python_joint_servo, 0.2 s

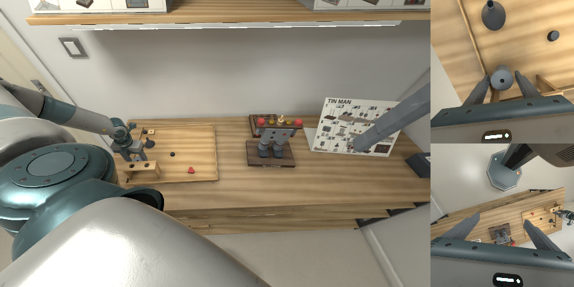R joints 104 36 -64 124 -59 100 -99, 409 -106 1360, -4 19 -98, -26 95 19, 128. L joints 72 95 -126 103 -104 38 48, 261 649 832, 0 0 -100, 55 -84 0, 72. Torso joints 863. Base. Head 36 51. Camera 115 47 1582, 51 37 -78, 59 -81 0
right.servo_j([1.814, 0.629, -1.109, 2.159, -1.028, 1.739, -1.728])
right.gripper.move(0.128)
left.servo_j([1.261, 1.654, -2.192, 1.797, -1.822, 0.662, 0.837])
left.gripper.move(0.072)
torso.move(0.863)
base.move(0.000, 0.000, 0.000)
head.move(0.634, 0.888)

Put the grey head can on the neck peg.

left.servo_j([1.261, 1.653, -2.192, 1.794, -1.817, 0.662, 0.832])
left.gripper.move(0.045)
